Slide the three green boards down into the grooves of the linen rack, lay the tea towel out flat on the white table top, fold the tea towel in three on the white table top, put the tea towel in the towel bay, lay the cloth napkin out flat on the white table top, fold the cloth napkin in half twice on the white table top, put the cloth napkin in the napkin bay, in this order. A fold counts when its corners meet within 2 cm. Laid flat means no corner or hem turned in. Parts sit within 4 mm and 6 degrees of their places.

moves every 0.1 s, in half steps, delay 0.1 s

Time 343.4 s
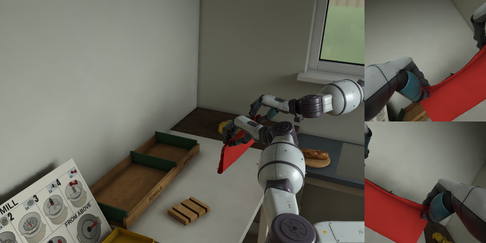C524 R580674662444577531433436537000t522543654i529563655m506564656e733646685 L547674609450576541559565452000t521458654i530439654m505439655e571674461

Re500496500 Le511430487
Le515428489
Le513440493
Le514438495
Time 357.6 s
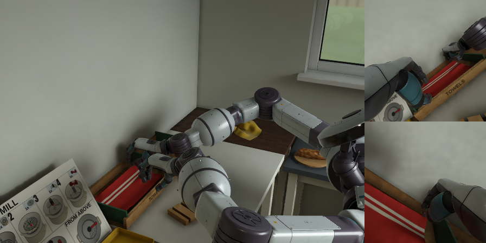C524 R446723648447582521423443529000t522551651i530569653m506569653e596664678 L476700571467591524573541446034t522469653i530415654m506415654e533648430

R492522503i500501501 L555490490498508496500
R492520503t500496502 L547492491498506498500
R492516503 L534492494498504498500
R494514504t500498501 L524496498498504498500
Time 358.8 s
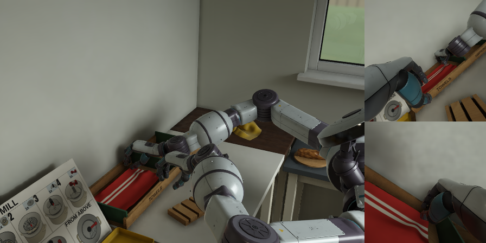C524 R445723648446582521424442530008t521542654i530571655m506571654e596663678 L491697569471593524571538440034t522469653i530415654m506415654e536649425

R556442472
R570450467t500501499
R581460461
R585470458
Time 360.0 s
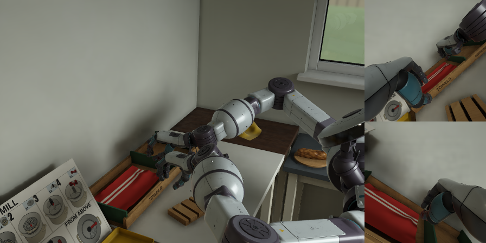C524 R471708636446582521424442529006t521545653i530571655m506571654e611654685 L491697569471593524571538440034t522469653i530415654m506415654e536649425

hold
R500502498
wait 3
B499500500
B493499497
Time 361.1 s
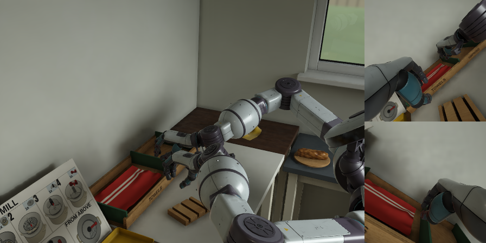C524 R482709641447582523424443532006t521545653i530571655m506571654e621654686 L500698574472593525569537438034t522469653i529415654m506415654e540649427

B437489469
B434489468
R500500500 L500502500 B433489467
Le502494500 B436490469
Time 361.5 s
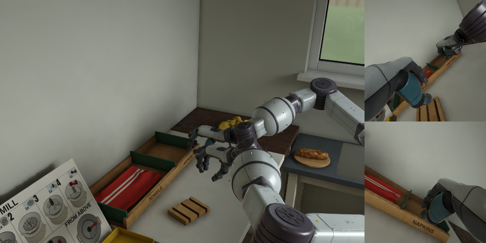C524 R520708654449582527428442538006t521545653i530571655m506571654e659654687 L532697585474593527563537432034t522469653i530415654m506415654e557649435

B442491472
B452492476
B463493481
B476495488
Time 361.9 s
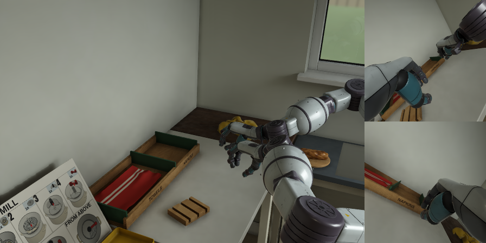C524 R553707662451581531431442543006t521545653i530571655m506571654e696654684 L560696592476593529558538428034t522469653i530415654m506415654e574648442

hold
hold
hold
hold
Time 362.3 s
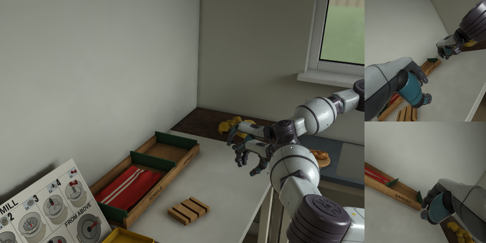C524 R559708663451582531431442544006t521545653i530571655m506571654e706654683 L564697594476593529557538427034t522469653i530415654m506415654e579648444

hold
hold
hold
hold
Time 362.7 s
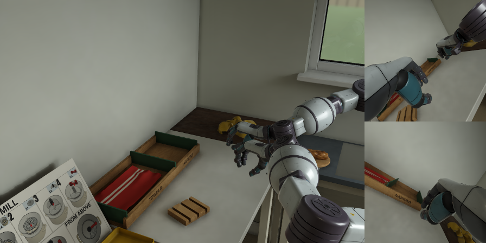C524 R559707663452582532432442544006t521545653i530571655m506571654e705654683 L565697594476593529557538427034t522469653i530415654m506415654e579648444

hold
hold
hold
R505500514
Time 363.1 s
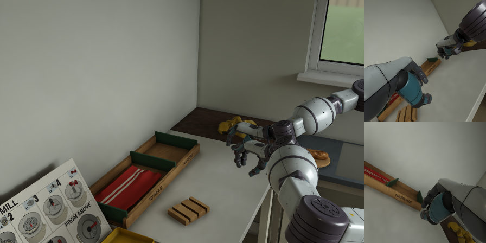C524 R558708663452582532431442544006t521545653i530571655m506571654e705654683 L564697594477593529557538427034t522469653i530415654m506415654e579648443

R510500533498500498500
R518502557498498496500
R523502576496498496500
R528504590496498496500
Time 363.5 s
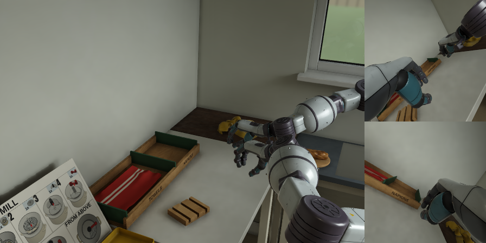C524 R561708671453583531430444544006t521545653i530571655m506571654e709654684 L564697594477593529557538427034t522469653i530415654m506415654e579648443

R530502594496498496500
R530504594496496496500
R530508594496496494500
R530508596496498494500e544508507
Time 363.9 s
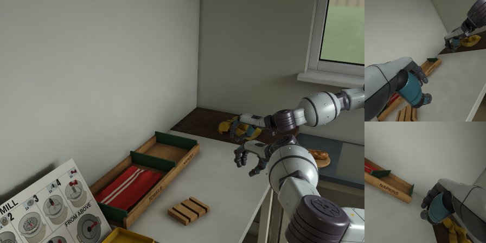C524 R567709692456586527427448544006t521545653i530571655m506571654e723655687 L564697594477593529557538427034t522469653i530415654m506415654e579648443

R530508596496498496500
R530512596496498496500
R530510594496498496500
R530512592496502494500
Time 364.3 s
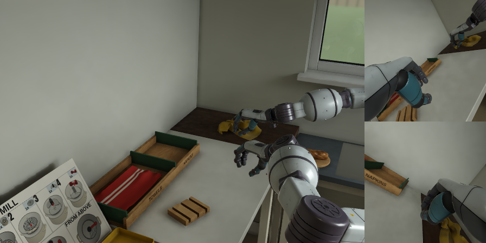C524 R573712711459588524424452544006t521545653i530571655m506571654e729656688 L564697594476593529557538427034t522469653i530415654m506415654e579648443

R530512592496506496500
R530514590496508496500
R530518592498508496500e506506502
R528520590498508496500
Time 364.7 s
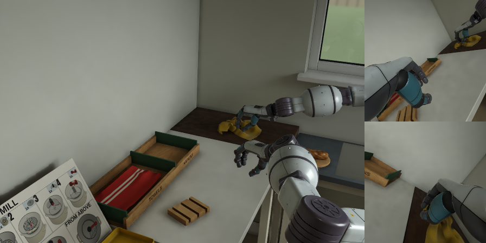C524 R578714728462589524425455548006t521545653i530571655m506571654e731656688 L564697594477593529557538427034t522469653i530415654m506415654e579648443

R528530588498510496500
R529544580498510496500
R525552570498510496500
R517554547
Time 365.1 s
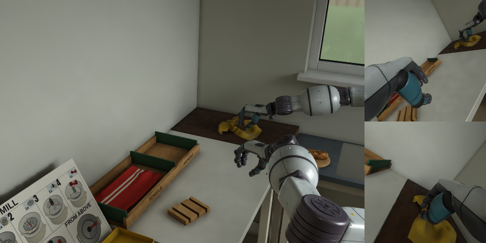C524 R584721745466591524426458553006t521545653i530571655m506571654e730657689 L564697594477593529557538427034t522469653i530415654m506415654e579648444

R509548523
R504536506
R500524502
R500514500
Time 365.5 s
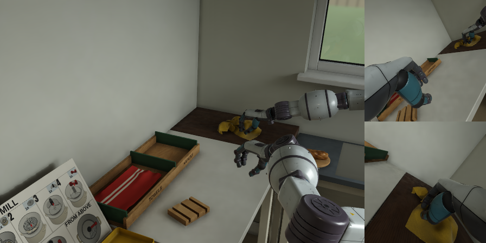C524 R586730750468591525427459555006t521545653i530571655m506571654e729661689 L564697594477593529557538427034t522469653i530415654m506415654e579648444

R500510500
R500508500
hold
hold
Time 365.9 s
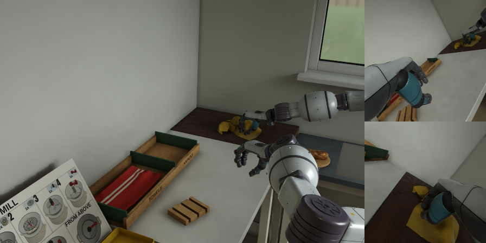C524 R586731750467591525427459555005t521545653i530571655m506571654e728662689 L564697594476593529557538427034t522469653i530415654m506415654e579648444

Rt500499501
R500504500
R498504496
R497502486t501498501
R494502470500498500500
R491500453500494500500t501497501
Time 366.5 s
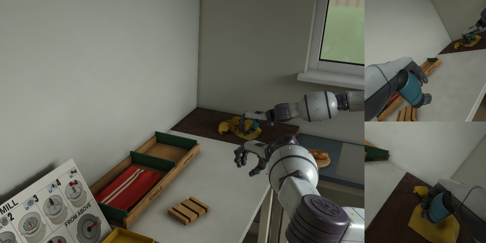C524 R585731748467591525427459555004t521546653i530571655m506571654e729662689 L564697594477593529557538427034t522469653i530415654m506415654e579648444

R490500443498492500500t501497501
R488502437500492500500t501497501
R490502435500494500500t501497501
R490504433500494498500t501497500e508506501
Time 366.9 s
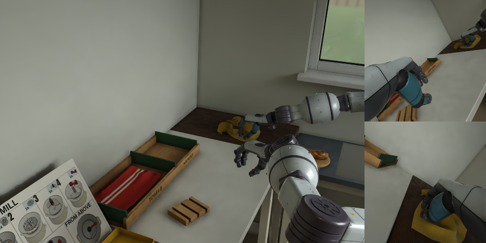C524 R583731736466591523425459551005t521545654i530571655m506571654e730662690 L564697594477593529557538427034t522469653i529415654m506415654e579648443

R488504433498492498500
R488504433498492500500
R486500433500492500500
R490502433500492500500
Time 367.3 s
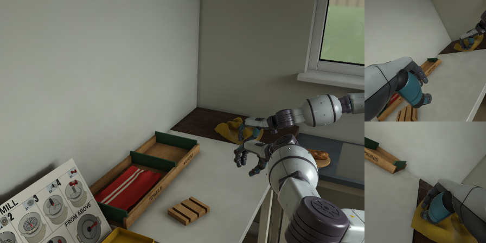C524 R581731721465591521422459547005t522545653i530571655m506571654e732663690 L564697594476593529557538427034t522469653i530415654m506415654e579649443

R488502433500492500500
R488502433498492500500t500497501
R488502433498492500500
R490502435498494500500
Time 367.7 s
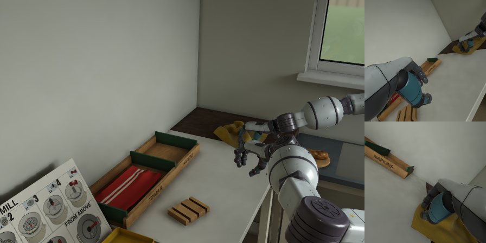C524 R579731709464591520420459543006t521544653i530571655m506571654e732663690 L564697594477593529557538427034t522469653i530415654m506415654e579649443

R490502435500494500500
R490502433500492500500
R488502433500492500500e490506501
R490504435500494500500t501498501
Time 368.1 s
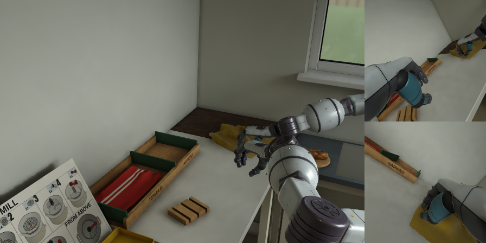C524 R577731694463591518418459539007t521544653i530571655m506571654e730663690 L564697594477593529557537427034t522469653i530415654m506415654e579649443

R490504435500494500500
R492506433498492498500t500501500
R490504437498492500500
R492504445500494500500
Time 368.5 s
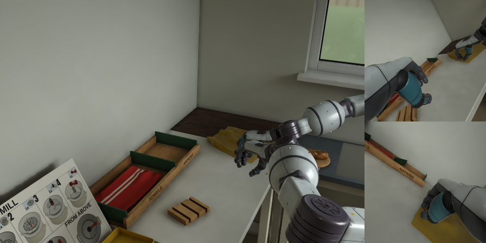C524 R576731682463591516416460536005t521546653i530571655m506571654e728663689 L564697594477593529557538427034t522469653i530415654m506415654e579648444

R495504458500496500500t501498500
R496502468
R497502480498498500500t502496501
hold
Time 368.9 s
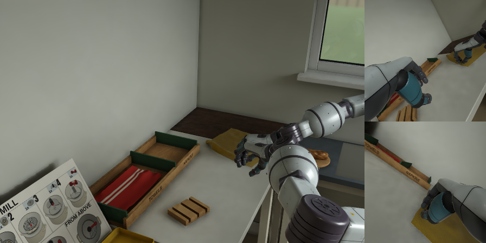C524 R575731674462591515415459534005t521546653i530571655m506571654e725662689 L564697594477593529557538427034t522469653i530415654m506415654e579648444

hold
hold
R500484500t501494501i500502500m500502500 L499504516500498500500t500502500i500498500m500498500
R500466502t501490501i500505500m500506501 L500510534t500505500i500494500m500494500
R499450510500502498500t500489500i500509500m500509500 L502516558500496500500t500509500i500491500m500491500
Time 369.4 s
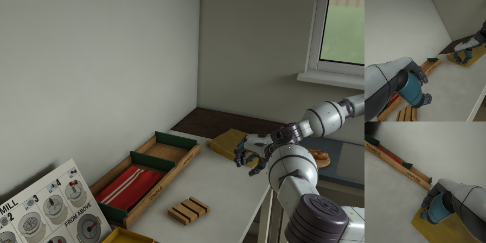C524 R575728673462591515415459533013t522540654i530573655m506573654e726660689 L564698597476593529557538427039t521471653i530413654m506412654e578648447

R503452520498506496500t499491499i500510500m500510500 L503522576500492500500t500511500i500490500m500490500e482498589
R514462537498510496500t499492499i500511500m500511500 L502526590498490500500t500511500i500490500m500490500
R530480556498514496500t499491500i500511500m500511500 L504528596498490500500t500511500i500490500m500490500e486498613
R540490567498514498500t500490500i500511500m500511500 L505526599500492500500m500493500
